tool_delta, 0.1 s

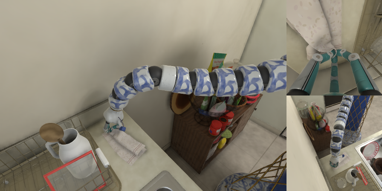R -193 627 501, -36 93 -1, -93 -36 -3, 1, tips 0 -4 148, 7 7 147, -9 6 148. Camera 1573, -2 64 77, 100 4 0

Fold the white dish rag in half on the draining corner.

R503500506500500500539t500530479i467478469m534480470
